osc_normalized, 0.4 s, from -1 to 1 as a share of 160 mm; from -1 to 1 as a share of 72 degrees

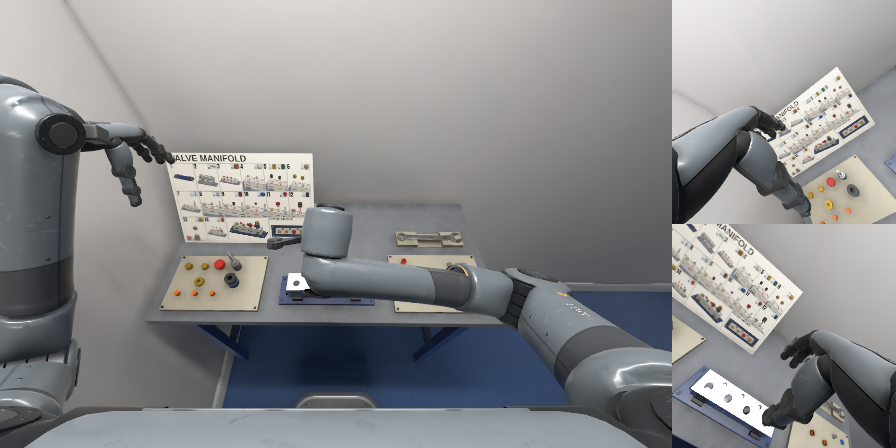R 455 30 260, 0 0 -100, 100 0 0, 76, tips 16 0 123, 28 94 125, 6 91 124, -17 93 121. L 491 356 437, 0 0 -100, -100 0 0, 96, tips 17 13 122, 29 -106 123, 6 -107 125, -18 -107 121. Base. Head 0 52. Camera 126 0 753, 62 0 -78, 0 -100 0

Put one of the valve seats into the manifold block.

[0.000, 0.000, 0.000, 0.000, 0.000, 0.000, -0.47, 0.006, -0.067, -0.012, 0.007, 0.060, -0.007, 0.000, -0.236, -0.270, 0.021, -0.307, -0.316, 0.000, 0.000, 0.000, 0.000, 0.000, 0.000, -1.00, 0.000, 0.000, 0.000, 0.000, 0.000, 0.000, 0.000, 0.000, 0.000, 0.000, 0.000, 0.000, 0.000, 0.000, 0.000, 0.000, 0.000]
